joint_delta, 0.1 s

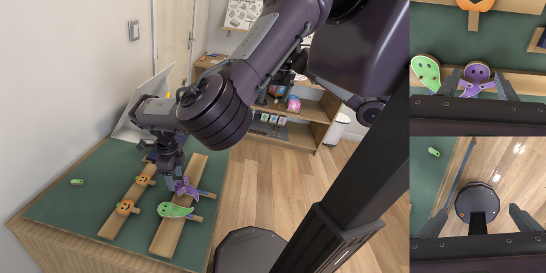R joints 0 1 -32 114 1 -114 31, 374 -36 1039, 0 0 -100, 0 -100 0, 110. L joints -37 42 18 90 -73 -31 121, 187 431 847, -11 -17 -98, 84 -54 0, 60. Torso joints 922. Base. Camera -296 553 1383, 75 -33 -57, -33 -94 11

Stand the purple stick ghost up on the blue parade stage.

R500500500500500500500500 L500503497498502503500500 B500500500
